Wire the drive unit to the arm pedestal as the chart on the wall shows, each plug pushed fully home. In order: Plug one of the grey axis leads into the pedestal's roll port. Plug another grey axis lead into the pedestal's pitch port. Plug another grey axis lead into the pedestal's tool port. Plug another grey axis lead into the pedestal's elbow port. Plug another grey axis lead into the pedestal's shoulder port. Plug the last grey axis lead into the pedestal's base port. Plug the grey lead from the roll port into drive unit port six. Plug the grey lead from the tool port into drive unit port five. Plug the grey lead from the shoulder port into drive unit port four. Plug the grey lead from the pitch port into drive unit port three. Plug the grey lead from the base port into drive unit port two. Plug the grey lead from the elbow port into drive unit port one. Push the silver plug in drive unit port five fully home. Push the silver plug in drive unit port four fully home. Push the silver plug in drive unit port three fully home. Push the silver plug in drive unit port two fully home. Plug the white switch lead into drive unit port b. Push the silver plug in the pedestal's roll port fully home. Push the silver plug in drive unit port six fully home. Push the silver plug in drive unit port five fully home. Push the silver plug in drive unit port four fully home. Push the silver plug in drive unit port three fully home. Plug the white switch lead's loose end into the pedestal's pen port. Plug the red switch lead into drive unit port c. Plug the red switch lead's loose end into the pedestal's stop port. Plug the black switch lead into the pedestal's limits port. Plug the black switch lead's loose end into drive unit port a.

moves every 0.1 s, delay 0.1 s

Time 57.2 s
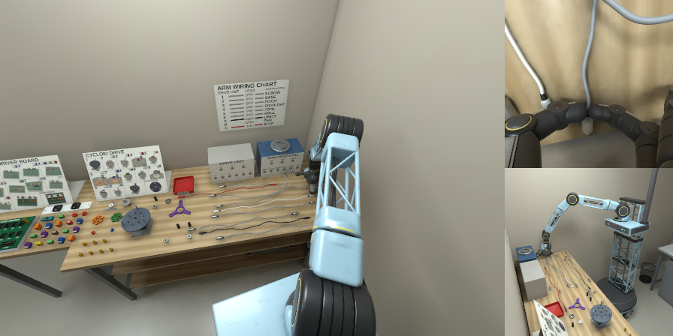C546 R592767468509599506509493599000t500486658i530615665m500509660r470617663e571606394

R498489489
R500496496
hold
R499501500499500500500
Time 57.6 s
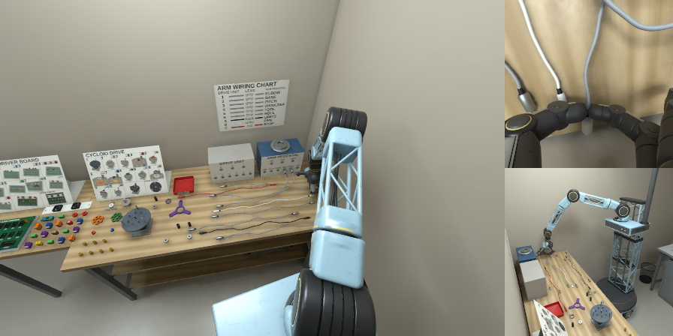C545 R591762465509599507509493599000t500486658i530615665m500509660r470617663e571599393

hold
hold
hold
hold
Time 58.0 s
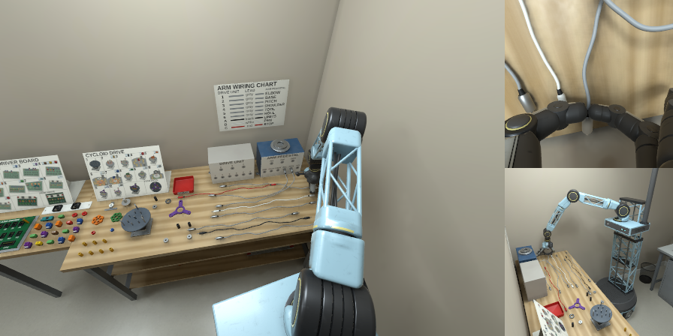C546 R591763464509599506509494599000t500486658i530615665m500509660r470617663e571600392

Ri500506495r500506495
hold
Ri500506495r500506495
Ri500506495r500506495
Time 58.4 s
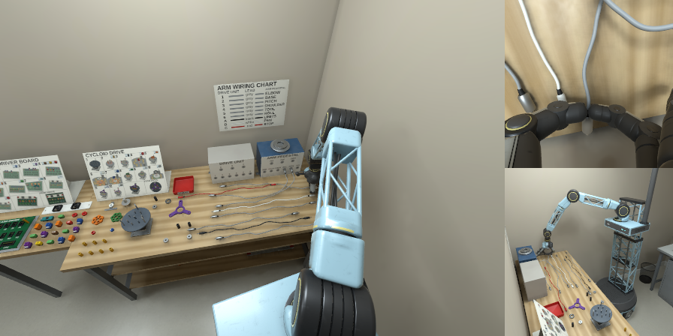C545 R591763465509599506509493599000t500486658i530618663m500509660r470622659e571600393

Ri500506495
Ri500506495
Ri500505495
hold
hold
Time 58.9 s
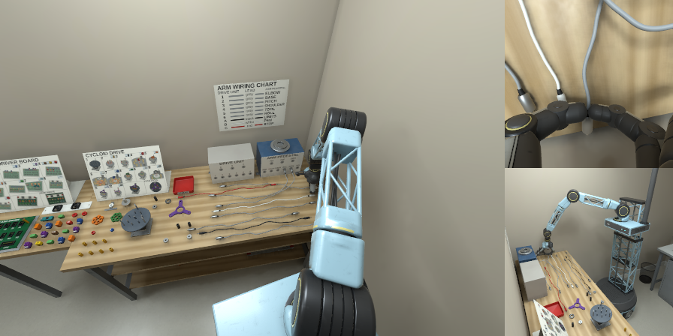C545 R591763465509599506509493599000t500486658i530623659m500509660r470626655e571600393

R499495498501493500500
R498491497501487500500
R498489496501482500500
R499491496501481500500
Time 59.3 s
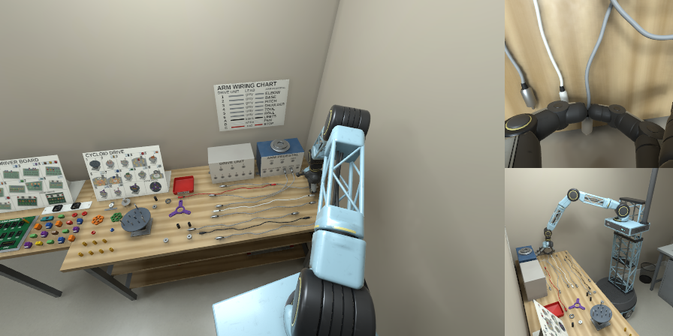C545 R590760464509599508497493600000t500486658i530622659m500509660r470626655e572598392

R499492497501480500500
R499492496501481500500
R498491497502481501500e521491490
R498491497502481501500e522492489
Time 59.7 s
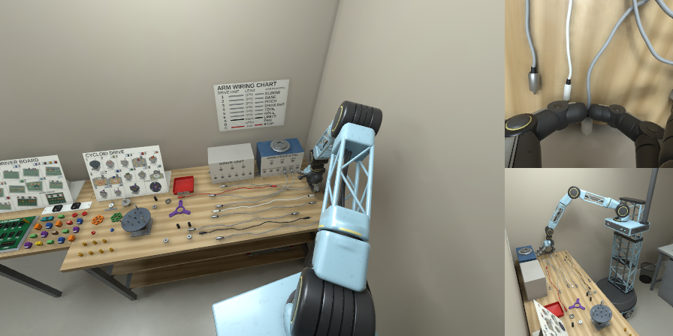C546 R590757462506599512467490594000t500486658i530622659m500509660r470626655e580592388

R498492497501481500500e521494490
R497493498501480500500e519495490
R496492498501480500500
R497492498501481501500
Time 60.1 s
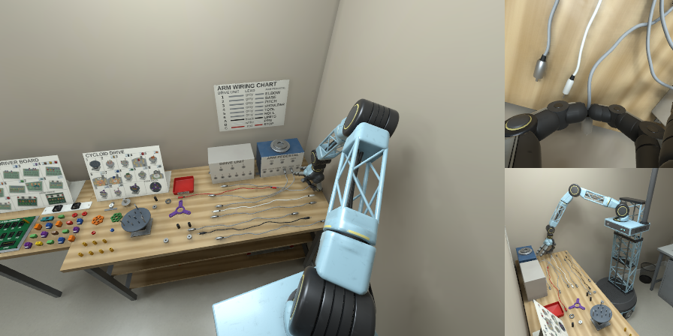C545 R589754462502599514445489583000t500486658i530622659m500509660r470626655e585590385

R496492500501481501500
R495494501501481500500
R493496503501480500500
R493497504501482501500
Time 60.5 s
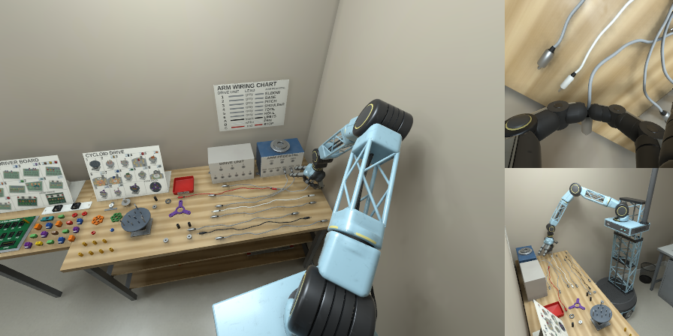C545 R586751462498599516424488564000t500486658i530622659m500509660r470626655e592589381

R497499502501489501500
R499500501
R498500500500499500500
hold
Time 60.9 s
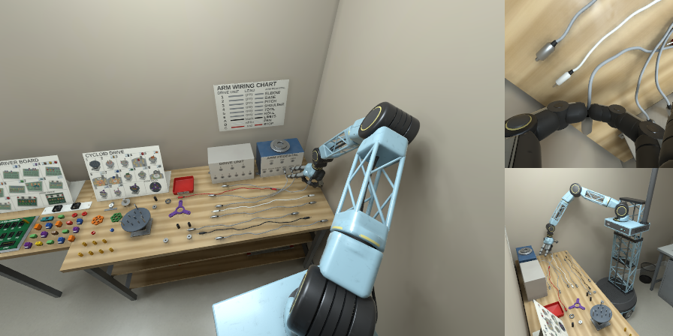C545 R585751463495599516416487553000t500486658i530622659m500509660r470626655e596591379

hold
hold
Re492497503
Re485494506
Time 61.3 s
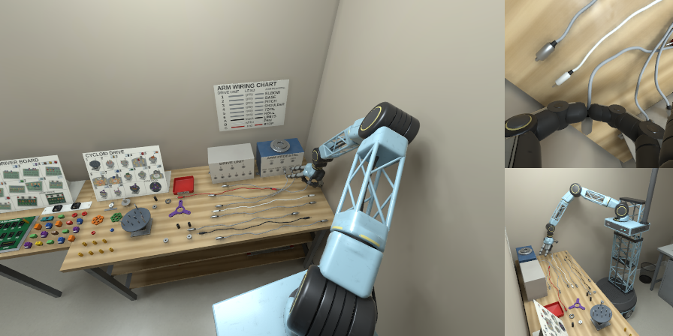C545 R585751463495599516416487553000t500486658i530622659m500509660r470626655e595591380

Re482493507
Re483494506
Re484496506
Re484496506
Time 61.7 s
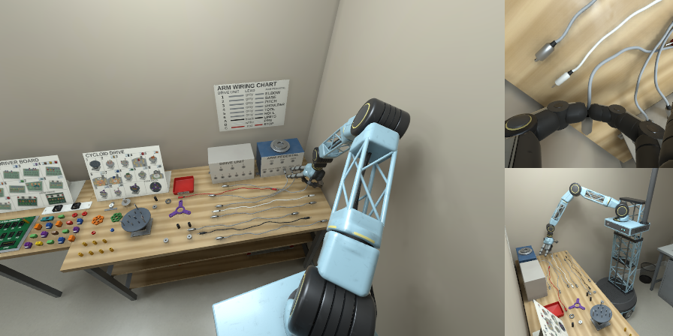C545 R585751463495599516416487553000t500486658i530622659m500509660r470626655e590589382

Re484496506
Re485497505
hold
hold
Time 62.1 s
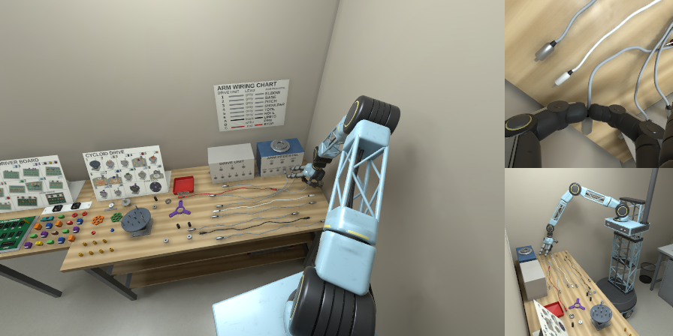C545 R585751463495599516416487553000t500486658i530622659m500509660r470626655e584587384

hold
R497500502501492500500
R495500505501485500500
R495501506501481500500
